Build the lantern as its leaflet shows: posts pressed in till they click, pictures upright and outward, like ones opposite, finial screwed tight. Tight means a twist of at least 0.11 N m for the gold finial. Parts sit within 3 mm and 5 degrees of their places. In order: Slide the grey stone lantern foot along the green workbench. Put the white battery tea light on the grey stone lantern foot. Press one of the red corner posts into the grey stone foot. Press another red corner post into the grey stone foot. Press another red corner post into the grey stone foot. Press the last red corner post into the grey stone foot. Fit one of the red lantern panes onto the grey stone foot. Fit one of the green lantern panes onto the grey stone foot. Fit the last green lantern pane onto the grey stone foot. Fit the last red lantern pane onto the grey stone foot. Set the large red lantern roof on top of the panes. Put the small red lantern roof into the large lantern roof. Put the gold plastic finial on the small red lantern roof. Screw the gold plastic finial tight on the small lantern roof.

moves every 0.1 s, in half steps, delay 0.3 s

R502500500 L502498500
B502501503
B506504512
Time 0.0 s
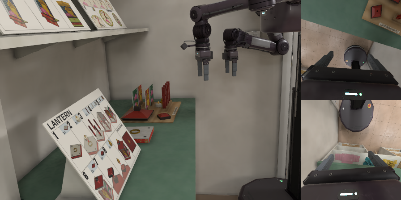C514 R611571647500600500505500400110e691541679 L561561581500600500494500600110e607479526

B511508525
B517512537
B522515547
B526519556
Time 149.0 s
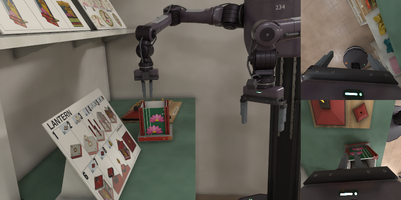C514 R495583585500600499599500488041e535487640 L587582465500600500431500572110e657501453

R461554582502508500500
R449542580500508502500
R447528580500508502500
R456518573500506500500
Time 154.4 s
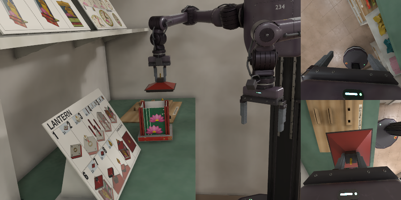C514 R512566614500600500599500486034e559483667 L586582465500600500431500572110e657501453

R492470453e468486470
R492478453498498502500e468486466
R492482455e470486466
R490488452e469474458
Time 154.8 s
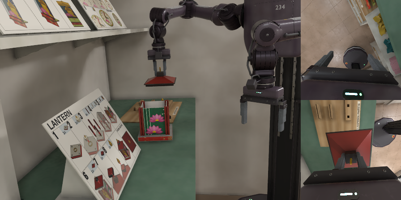C514 R510557603500600501599500487034e553476661 L587582465500600500431500572110e657501453

R491494448500498500500e471454446
R493498447e476440438
R492502438e477442430
R488510424498496502500e469452411
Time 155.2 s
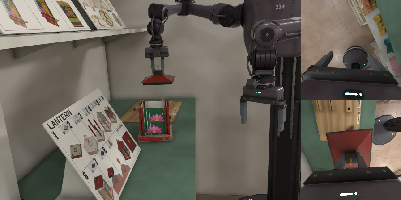C514 R508555594500600500599500488034e547470652 L586582465500600500431500572110e657501453

R485520411e465468401
R488526410500496500500e465484401
R491528416500496500500e470496407
R493526430498496502500e478502422
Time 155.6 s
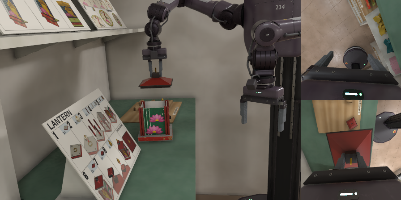C514 R504558576500600500600500491034e541460635 L587582465500600500431500572110e657501453

R495520449
R496514465
R497512477500498502500
R500512484
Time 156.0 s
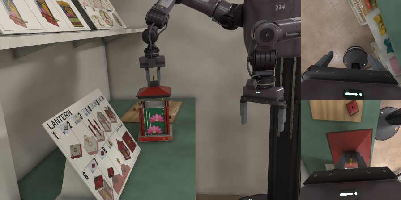C514 R502565560500600500600500493034e536460619 L586582465500600500431500572110e657501453

R501510490
R501508496
R502506500
R504504503
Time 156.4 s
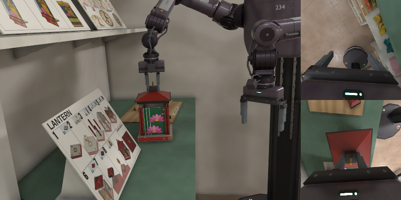C514 R501568556500600500600500494034e535461614 L587582465500600500431500572110e657501453

R504502503
hold
hold
hold
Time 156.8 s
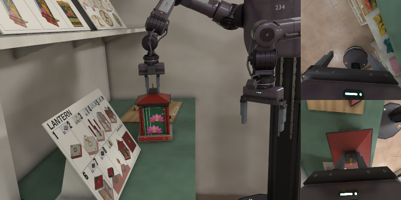C514 R501570556500600500600500494034e534462613 L587582465500600500431500572110e657501453

hold
hold
R504498503
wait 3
R502498500
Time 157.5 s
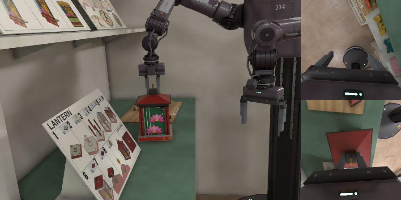C514 R501570556500600500600500494034e534462613 L587582465500600500431500572110e657501453

R502500500
R504502501
R504504501
R504506501
R502506500
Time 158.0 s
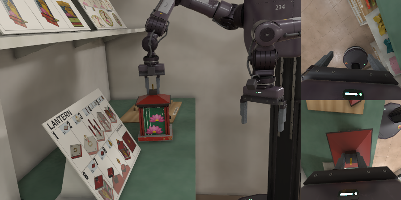C514 R501571556500600500600500494034e534462613 L587582465500600500431500572110e657501453

R502506500
R504508503
R504508503
R504508503
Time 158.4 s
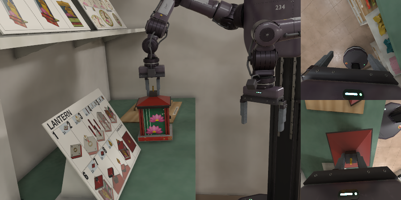C514 R501573556500600500600500494034e533463612 L587582465500600500431500572110e657501453

R502506502
R504496501
R504496503
hold
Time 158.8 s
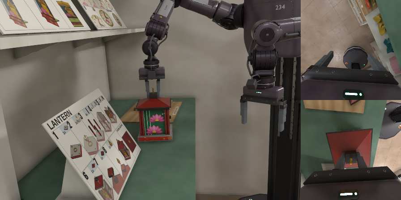C514 R501575556500600500600500494034e533464612 L587582465500600500431500572110e657501453

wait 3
R502498502500500500523
hold
hold
R504498503
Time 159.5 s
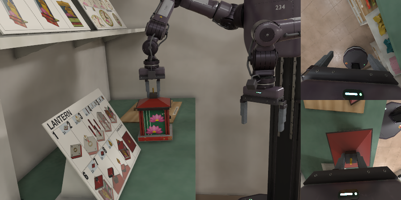C514 R501574556500600500600500494034e533464613 L587582465500600500431500572110e657501453

hold
hold
R502496500
R502484500
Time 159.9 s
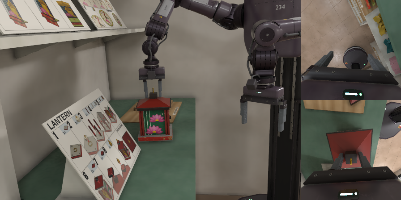C514 R501574557500600500600500494057e533464613 L587582465500600500431500572110e657501453

R504470501
R504462503500496500500
R501462506500494500500
R505472523500490500500
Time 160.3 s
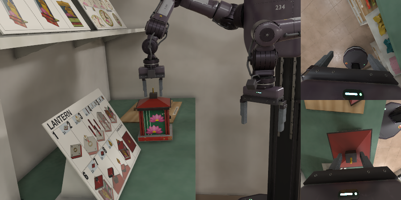C514 R501570556500600500600500495057e534462613 L586582465500600500431500572110e657501453

R510486544500486500500
R513502568500480500500
R515516587500478500526
R518534591500478500500
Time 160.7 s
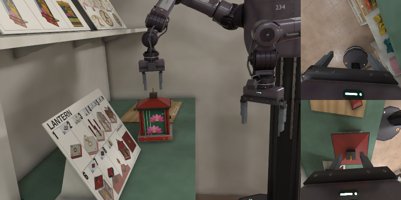C514 R502566561500600500600500502057e536459619 L587582465500600500431500572110e657501453

R519548585500480500500
R520558581502484500500
R520566579502490500500
R520568575500494500500
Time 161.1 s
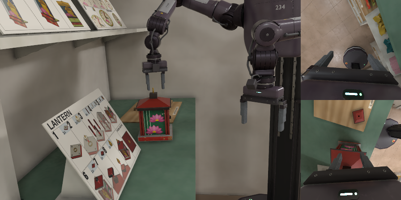C514 R506575582500600499598500520079e539464635 L587582465500600500431500572110e657501453

R521568573500494502500
R519570571
R519568567502498500500e504530519
R517562559502498500500e501522510
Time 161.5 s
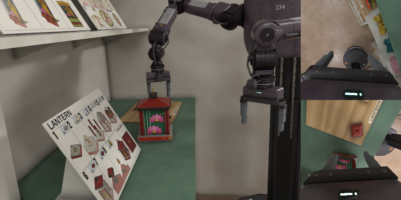C514 R510591599500600499597500525083e542473647 L586582465500600500431500572110e657501453

R514556548500498500500
R510544532500498502500
R508532519500498502500
R505520509500498500500
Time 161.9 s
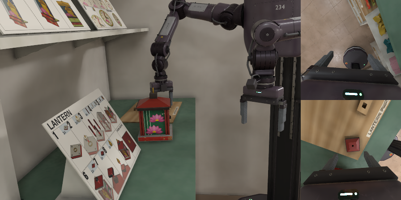C514 R512605610500600500596500527083e543479650 L587582465500600500431500572110e657501453

R502512502
R504506501
hold
hold
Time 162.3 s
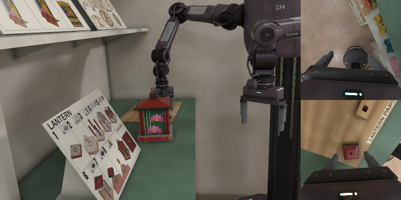C514 R513610612500600500596500528083e543484652 L587582465500600500431500572110e657501453

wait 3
R504494503
hold
hold
R504496501
